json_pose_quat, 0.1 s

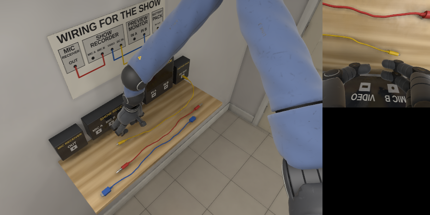R 659 -534 63, 26 -16 -95, 52 86 0, 24, tips 0 -25 158, 15 22 160, -15 22 160. Base. Camera 351 42 850, 17 -67 -72, -97 -25 0
{"arm": {"position": [0.659, -0.534, 0.063], "rotation": [0.148, 0.265, 0.952, -0.042], "gripper": 0.024, "thumb": [0.000, -0.025, 0.158], "index": [0.015, 0.022, 0.160], "middle": [-0.015, 0.022, 0.160]}, "base": [0.000, 0.000, 0.000]}

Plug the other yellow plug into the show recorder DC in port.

{"arm": {"position": [0.670, -0.529, 0.053], "rotation": [0.149, 0.265, 0.952, -0.041], "gripper": 0.025, "thumb": [0.000, -0.025, 0.159], "index": [0.015, 0.023, 0.160]}}
